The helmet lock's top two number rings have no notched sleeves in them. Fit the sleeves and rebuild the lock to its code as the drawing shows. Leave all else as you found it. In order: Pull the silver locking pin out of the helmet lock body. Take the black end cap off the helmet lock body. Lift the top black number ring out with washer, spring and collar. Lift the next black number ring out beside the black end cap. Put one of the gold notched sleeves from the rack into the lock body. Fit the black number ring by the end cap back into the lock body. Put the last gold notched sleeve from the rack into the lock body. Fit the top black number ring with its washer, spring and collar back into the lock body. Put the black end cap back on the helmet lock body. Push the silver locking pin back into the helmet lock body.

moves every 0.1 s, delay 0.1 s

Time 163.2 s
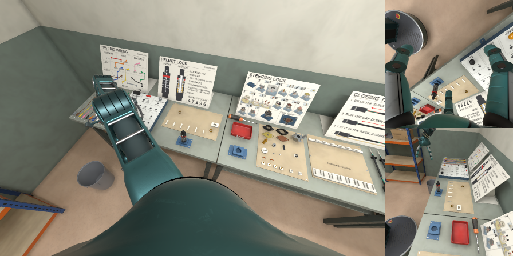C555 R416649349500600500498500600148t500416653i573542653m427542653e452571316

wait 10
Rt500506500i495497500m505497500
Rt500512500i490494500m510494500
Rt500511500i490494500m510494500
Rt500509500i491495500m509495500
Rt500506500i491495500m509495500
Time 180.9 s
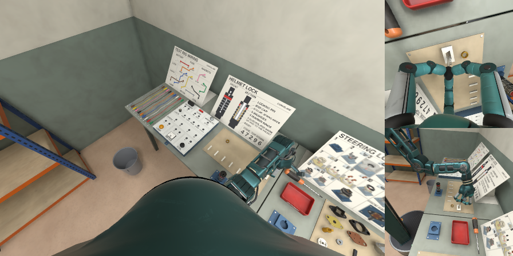C555 R602686316489599490401488493013t500485635i512507636m488507636e540630278

R498504501504500496500
R494504499506500494500
R492504497507500493500
R493503496508500493500
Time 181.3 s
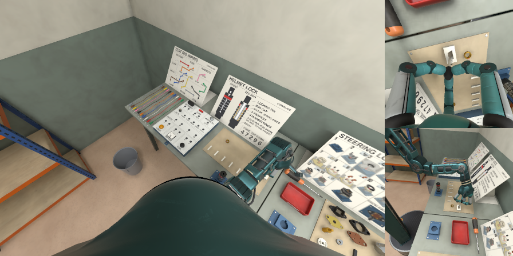C555 R601688316495600496400495493013t500484636i513507636m488507636e534635274

R493504496508500492500t500505497i492494494m508494494
R493503496508500490500i491494494m508494494
R493502495508500490500t500506496i491494493m509494493
R493502495507500491500i490493492m510493492
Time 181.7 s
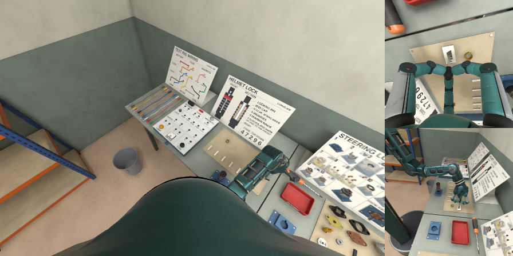C555 R598689314508599508401509493013t500485636i513507636m488507636e524641266

R496502497504500494500t500507495i489493491m511493491
R499501500i489493491m511493491
Ri489493491m511493491
Ri489493491m511493491
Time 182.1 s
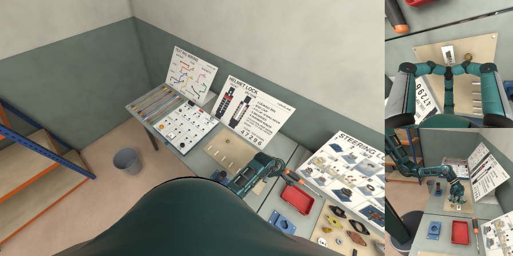C555 R597689313515598513402516493013t500485635i513507635m488507636e521643263

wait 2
Rt500504498i494496496m506496496
Rt500500501i499500500m501500500
Rt500499500i501500500m499500500
Rt500498500i501501500m499501500
Rt500498499i502501499m498501499
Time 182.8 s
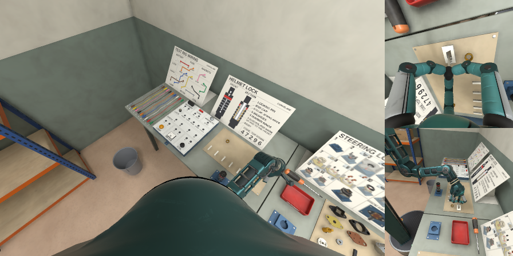C555 R597689313515598513402516493016t500483636i514508636m486508636e521643263

Rt500497500i502501500m498501500
Rt500496500i503502500m497502500
Rt500498500m497502500
Rt500499501i503501501
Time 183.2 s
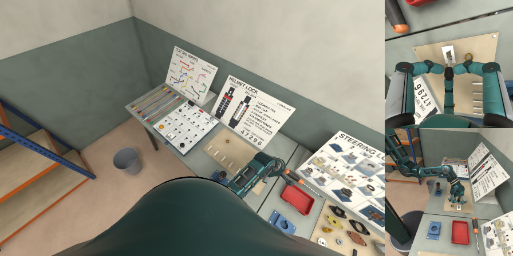C555 R597689313515598513402516493023t500479636i516509635m484509636e521643263

Rm498501501
R499496499t500495501i505503501m495503501
R498490499t500492500i507504500m492504500
R497485498m493504500
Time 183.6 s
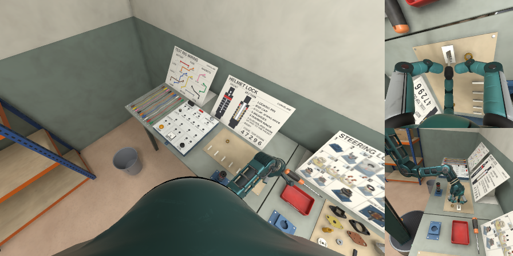C555 R597688313515598513402516493032t500475637i521512636m479512636e521643263

R495481498
R489481498499499501500
R479483498498498502500
R468486497498497503500
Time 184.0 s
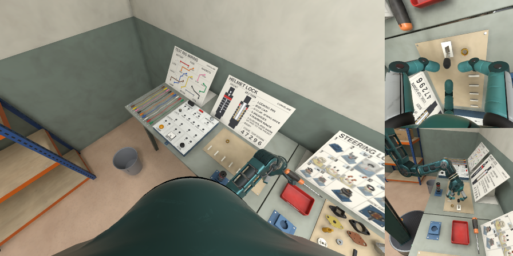C555 R592680312514598512401515492041t500471636i524514636m475514636e519643262

R458488496497496503500
R451490496496496504500
R449493495496496504500
R448495495496495504500
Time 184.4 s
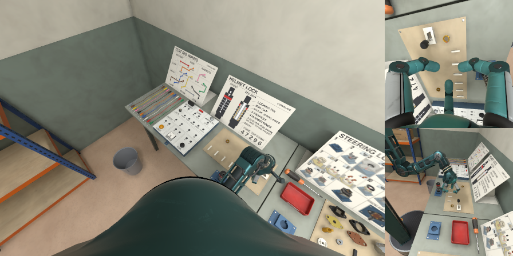C555 R572675310509599508402510486041t500471636i524514636m475515636e510646257

R448497496496495505500
R450499496496496505500
R453502496496496504500
R458505496497496504500
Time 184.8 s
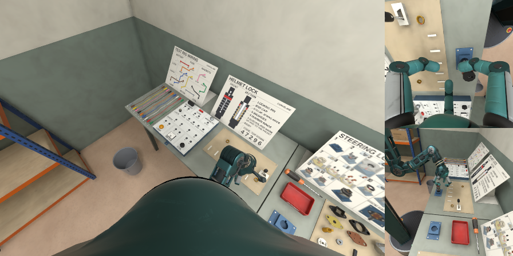C555 R551675308504600503402504479041t500471636i524514636m475515636e503647251

R466507497497497503500
R476510498498498503500
R487515500
R495518500
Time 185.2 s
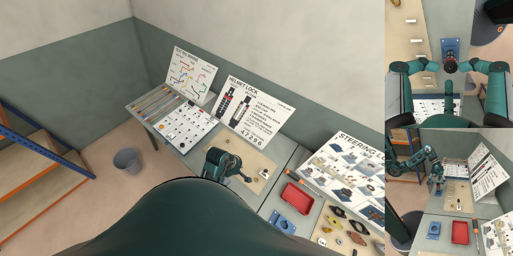C555 R540679307500600500403500476041t500471636i524514636m475515636e501647246

R499515500
R499509500
hold
R500501500
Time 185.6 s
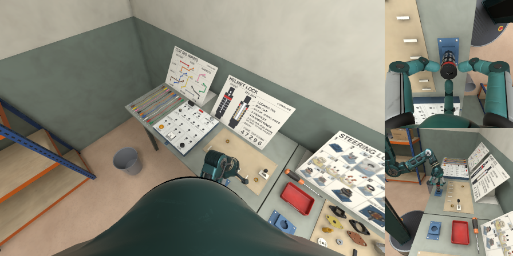C555 R540683307500600500403500476041t500471636i524514636m475515636e500647244

Rt500504500i498499500m502499500
Rt500506500i496498500m504498500
hold
Rt500503500i496498500m504498500
Rt500502500i496498500m504498500
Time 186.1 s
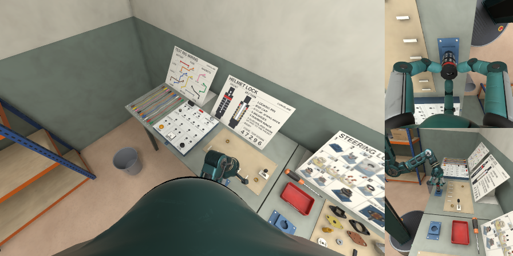C555 R540684307500600500403500476033t500477636i521512636m478513636e500647244

Rt500497500i500500501m504498500
Rt500499500i499500500m501500500
Rt500506496i490494494m509495494
Rt500514492i482490487m517490487
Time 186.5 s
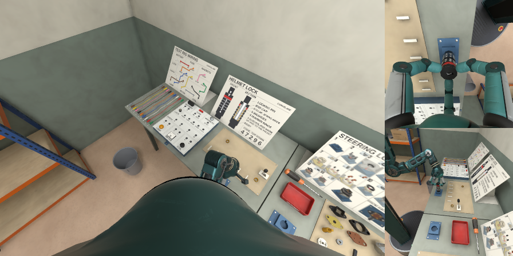C555 R540683307500600500403500476031t500475636i521512637m480511637e500647244

hold
Rm516491489
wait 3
R502500502499500501500
R503499503497500503500
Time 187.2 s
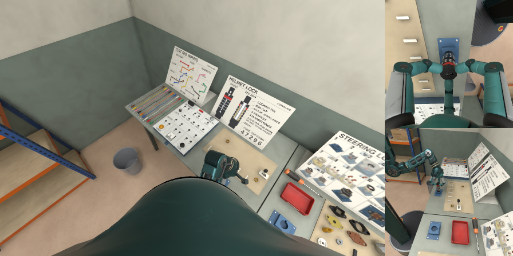C555 R540684307500600500403500476028t500478635i519511636m481511636e501647245

R504500504496500504500
R504500504497500503500
R502499503i483491488m517490488
R501497502t500513492i481489486m519489486
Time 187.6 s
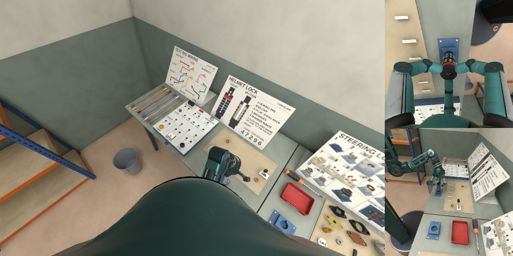C555 R541684308495600495403494475028t500478636i519511636m481511636e502647250

R501496502500500500500t500515490i479488484m521488484
R501495502t500516489i478488482m522488482
R501493501i478488481
R501492501i478488481
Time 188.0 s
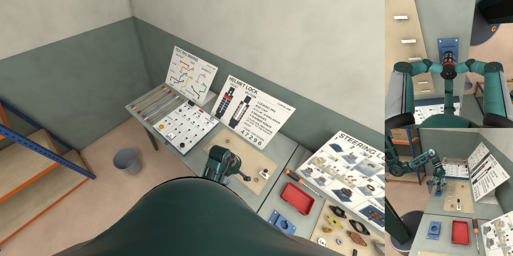C555 R541683308495600494403494475028t500478636i519511636m481511636e503647250

R499495499502500498500
R498497497503500497500t500514490i479489483m520489484
R497498496503500497500t500511493i483491488m516491489
R496498497503500497500i484491488
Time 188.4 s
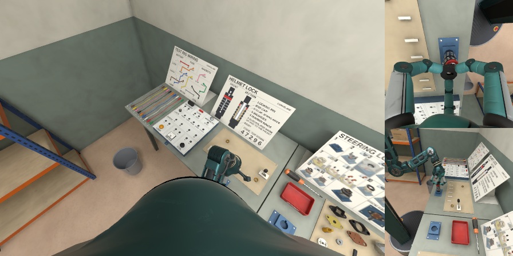C555 R540681308498600498403497475027t500478635i519511636m481511635e501647247

R497499498m515492490
Ri483491488
hold
hold
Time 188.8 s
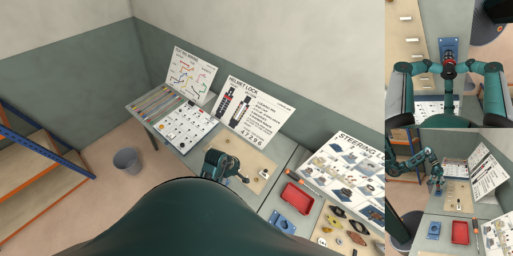C555 R540680307500600500403500475027t500478636i519511636m481511635e501647246

R501495499
R503491496
R511492489
R519497481
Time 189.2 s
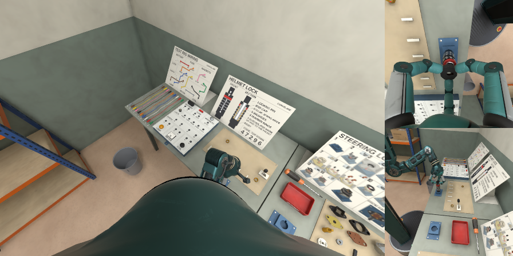C555 R541678306500600500403500475028t500478636i519511636m481511635e501647245

R525504473
R529510468
R530515467500501500500i482491486m516491488
R530519468t500513491i480490484m518490486
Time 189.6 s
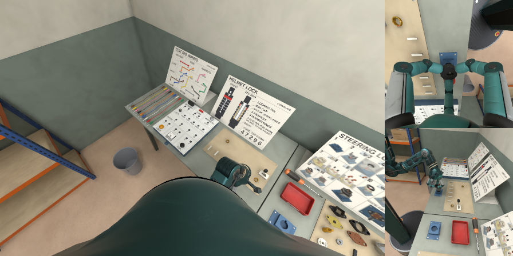C555 R552681294499600500403499475028t500478636i519511636m481511636e497646241

R529524470t500515490i478489482m520489484
R526528472t500516489i477488480m521488483
R523532476i477488480
R519535480i477488480
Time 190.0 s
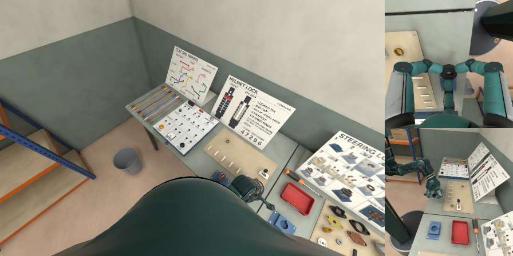C555 R563691282499600500403499476028t500478636i519511636m481511636e493646241

R513534487
R507530493500501499500i477488480m522488483
R503522498i477488480m522488483
R500514500t500512492i482491486m517491488
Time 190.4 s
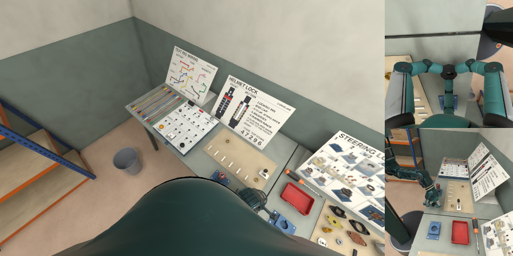C555 R568705277499600500403499477028t500478636i519511636m481511636e493646242

R500507500t500504497i493496496m507496496
Rt500499500i500500501m500500501
R500500500t500498500i501501500m499501500
Rt500498500i502501500m498501500
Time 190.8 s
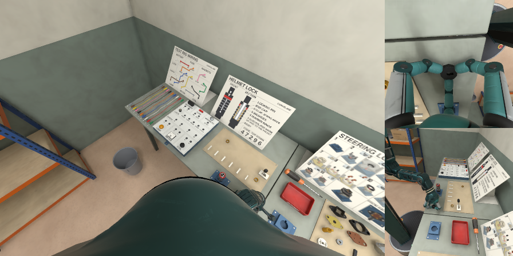C555 R568707277500600500403500477030t500477636i520511637m480511637e493646242

Rt500498500i502501499m498501499
Rt500495500i505503499m496502499
Ri504502500m496502500
hold
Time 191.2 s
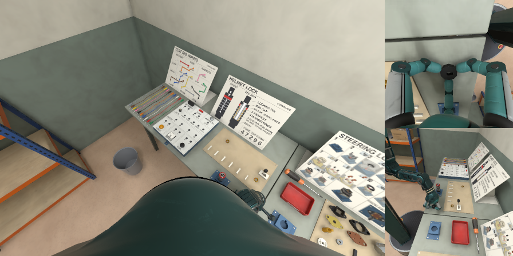C555 R568707277500600500403500477037t500473636i523513636m477513636e493646242

Rt500499501
hold
hold
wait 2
R500493500
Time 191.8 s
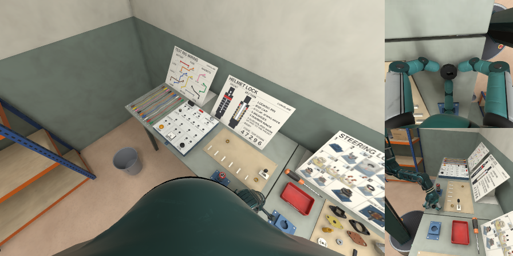C555 R568707277500600500403500477041t500471637i525514636m475514636e493646242

R499485501
R496474503
R492465507
R485461515
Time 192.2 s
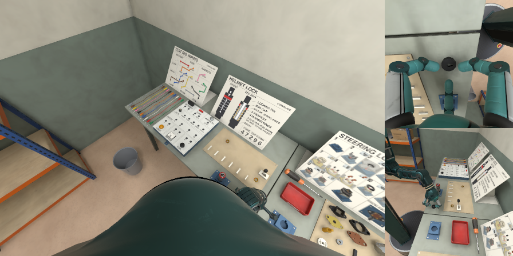C555 R567697278500600500403500477041t500471637i525514636m475514636e493646241

R479463523
R473467529
R470472533500501500500
R468477535
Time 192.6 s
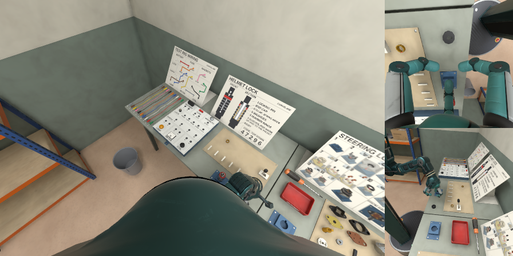C555 R556683290501600500403501478041t500471637i525514636m475514636e496646240

R467483535
R469489533
R473496529500501501500
R480504522
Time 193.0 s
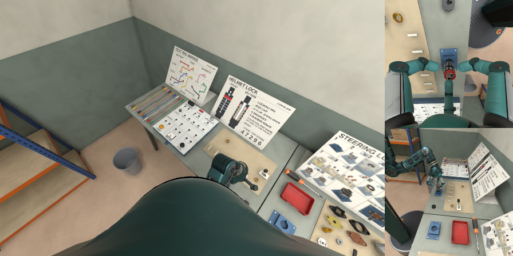C555 R543677303501600500402501478041t500471637i525514636m475514636e500647245

R487512514
R494519507
R498523502
R499520500
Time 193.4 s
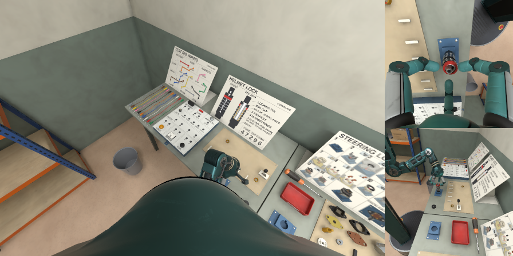C555 R540685307500600500402500479041t500471637i525514636m475514636e500647245

R500514500
hold
R500502500
hold
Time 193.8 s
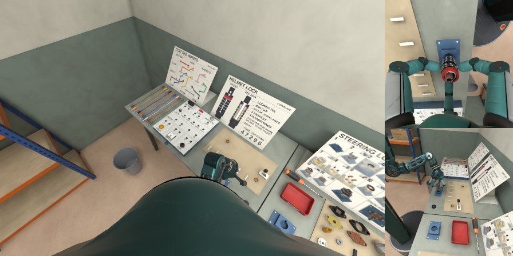C555 R540688307500600500402500479041t500471637i525514636m475514636e500647243

Rt500506500i496498500m504498500
hold
Ri496497500m504498500
Rt500503500i496497500m504498500
Rt500503500i496497500m504498500
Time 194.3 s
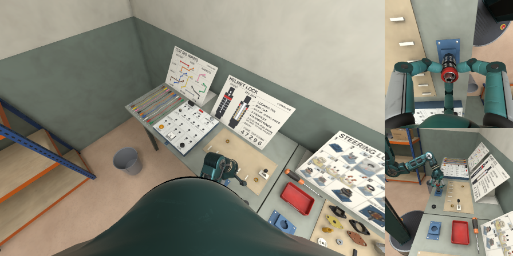C555 R540688307500600500402500479031t500477637i520512637m479512636e500647243

Rt500500499i500500499m500500501
Ri497498498m502499498
Rt500502497i495497496m505497496
Rt500504497i493496496m507496495
hold
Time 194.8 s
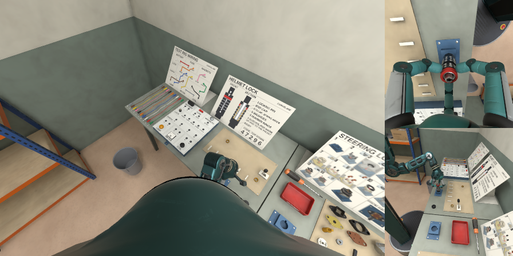C555 R540688307500600500402500479029t500477635i520511636m480511636e500647243

Rt500503499
Rm506497497
hold
hold
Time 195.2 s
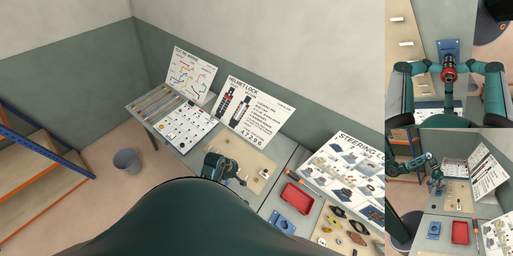C555 R540688307500600500402500479029t500478635i519511636m480511635e500647243

R500494500
R500487500
R500481500
R500478500
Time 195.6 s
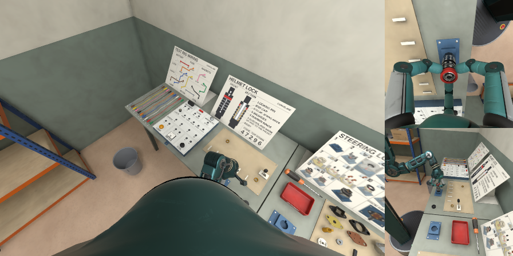C555 R540685307500600500402500479029t500478635i519511636m480511635e500647245

R497481503
R494489506
R488499512
R481508518
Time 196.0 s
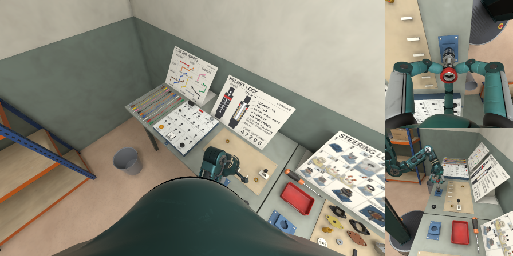C555 R538678309500600500402501479029t500478635i519511636m480511635e501647248

R475517524
R472524527i494496497
R471528527500500501500
R473531526
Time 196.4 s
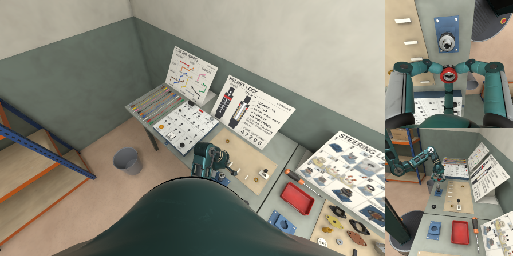C555 R527686319501600500402501479029t500478635i519511636m480511635e502646253

R476532523
R480532519
R486529514
R492525508
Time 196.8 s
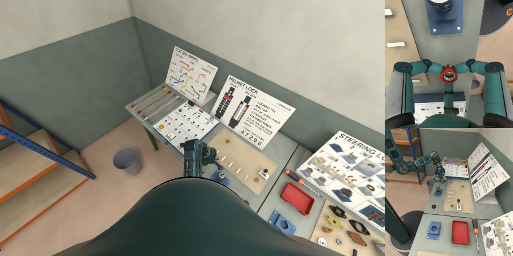C555 R518700328500600499402500479028t500478635i519511636m480511635e501646259

R496518503
R499512500t500502499i495497497m504497498
R500506499t500501499i498499499m502499499
Rt500499500i501500500m499500500
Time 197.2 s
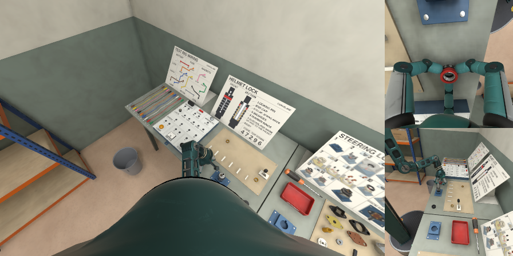C555 R516707330500600500402500479029t500478635i519511636m480511635e501646260

R500500500t500498500i501501500
Rt500498500i502501500m498501500
Rt500497500i502501500m498501500
Rt500496500i503502500m497502500
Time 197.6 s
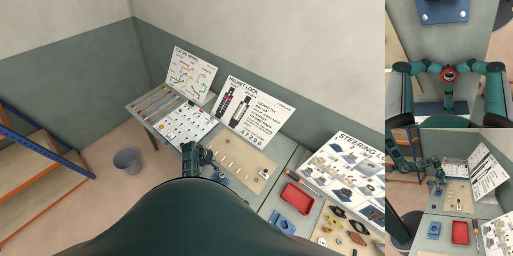C555 R516707330500600500402500479033t500475635i521512636m479512636e501646260

hold
Ri502501500
Rt500499501
Ri501501500m499501501
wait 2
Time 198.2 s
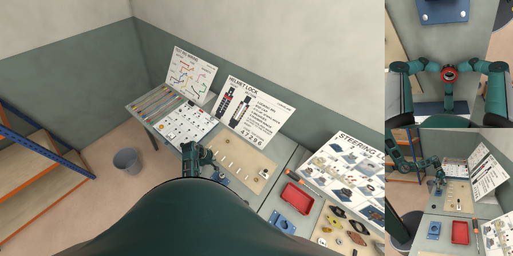C555 R516707330500600500402500479041t500471636i525514636m475514636e501646260

R500494500
R501486499
R504478496
R508473492
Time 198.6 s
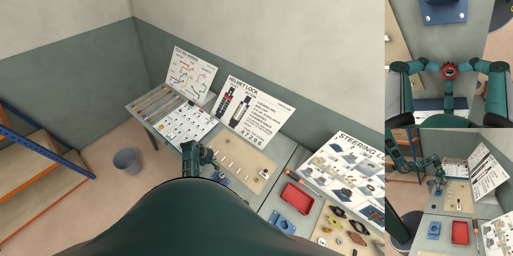C555 R517702329500600500402500479041t500471636i525514636m475514637e501646259

R516469485
R524467478
R528467473
R529469472
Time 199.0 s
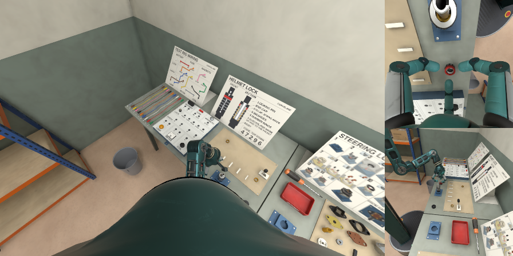C555 R526688321499600500402500479041t500471636i525514636m475514637e502646253

R528474473
R526480475
R522487479
R517495484
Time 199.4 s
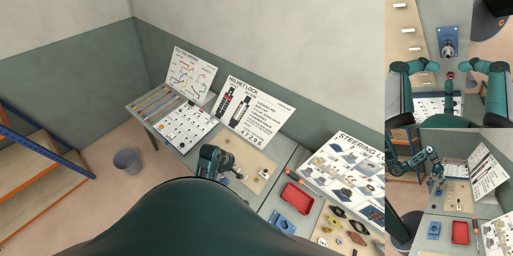C555 R537679310499600500402499479041t500471636i525514636m475514637e502647248

R510505490
R505514495
R502522498
R500525500
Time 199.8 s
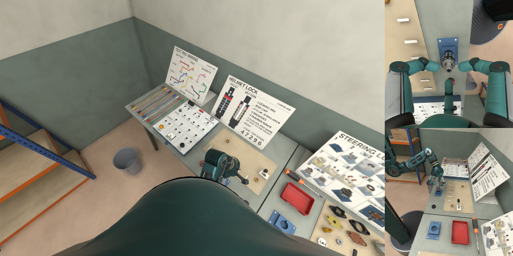C555 R540684307499600500402499479041t500471636i525514636m475514637e500647245

R499521500
R500513500
R500506500
hold
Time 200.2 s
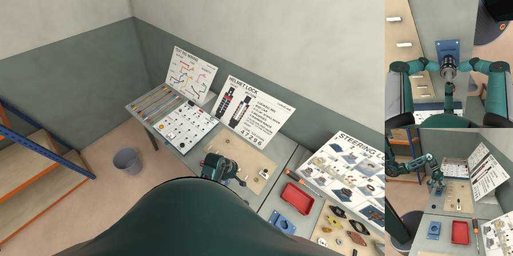C555 R540691307500600500402500479041t500471636i525514636m475514637e500647243

hold
Rt500503500i498499500m503499500
Rt500506500i496498500m505497500
hold
Ri496498500m505497500
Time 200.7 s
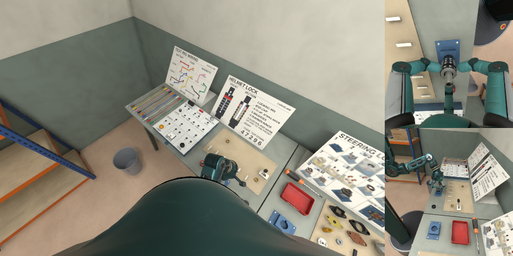C555 R540691307500600500402500479033t500476636i522513636m479512637e500647243

Rt500503500i496498500m505497500
Rt500498500i499500500m501500500
Rt500500498i497498498m503498497
Rt500502497i495497496m505497495
Rt500504497i493496495m507496495
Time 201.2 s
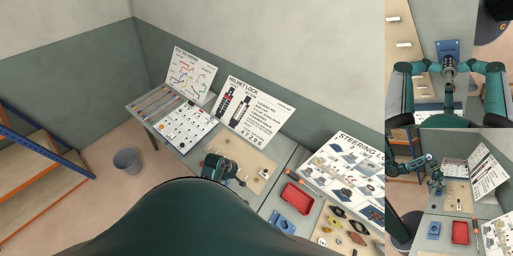C555 R540691307500600500402500479030t500476636i521512636m481511636e500647243

hold
Rt500503499i494497497
hold
hold
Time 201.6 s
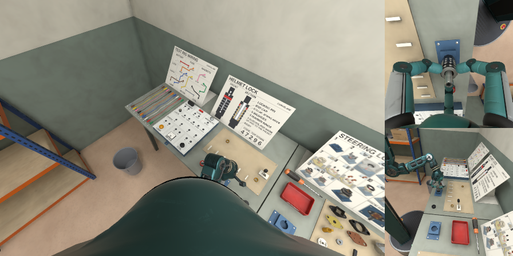C555 R540691307500600500402500479029t500477635i520512635m481511635e500647243

R500494500
R500487500
R500478501m506497497
R501473500
